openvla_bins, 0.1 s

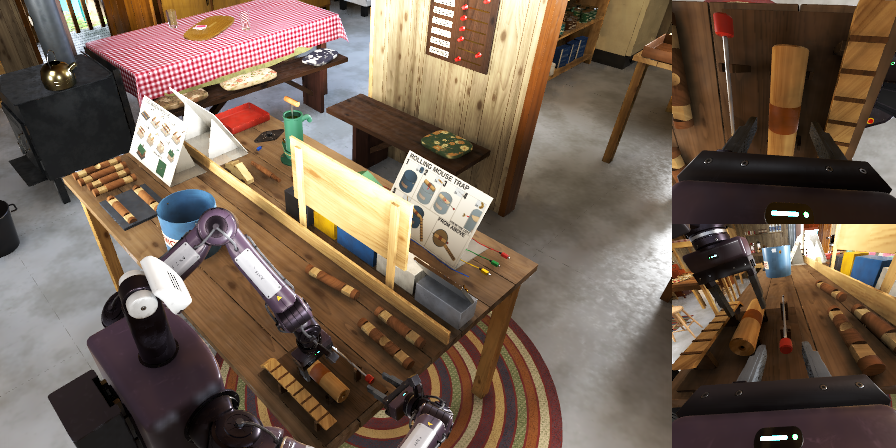R 120 448 1451, -64 -20 74, 74 -43 52, 50. L -53 413 1494, 14 70 70, -72 56 -41, 76. Base. Camera 1339, -1 -78 -63

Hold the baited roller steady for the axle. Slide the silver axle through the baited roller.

126 129 133 128 128 128 116 130 134 133 128 128 128 176 128 128 128
